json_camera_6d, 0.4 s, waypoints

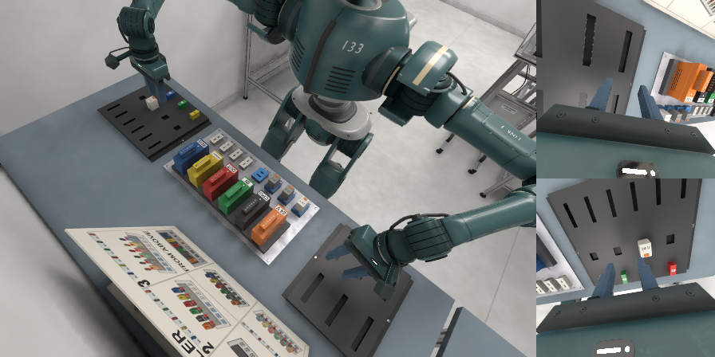R -329 -251 818, -11 54 84, -74 -61 29, 38. L 161 194 620, -52 44 73, -66 -75 -1, 46. Base. Camera 668, 11 -53 -84
{"right": {"position": [-0.329, -0.251, 0.818], "rotation": [-0.665, 0.585, -0.464, -0.739, -0.606, 0.294], "gripper": 0.038}, "left": {"position": [0.161, 0.194, 0.620], "rotation": [-0.548, 0.488, -0.679, -0.656, -0.755, -0.013], "gripper": 0.046}, "base": [0.000, 0.000, 0.000]}

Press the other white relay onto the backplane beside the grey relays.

{"right": {"position": [-0.368, -0.252, 0.861], "rotation": [-0.665, 0.585, -0.465, -0.738, -0.609, 0.290], "gripper": 0.037}, "left": {"position": [0.161, 0.194, 0.620], "rotation": [-0.548, 0.489, -0.679, -0.656, -0.754, -0.013], "gripper": 0.046}, "base": [0.000, 0.000, 0.000]}
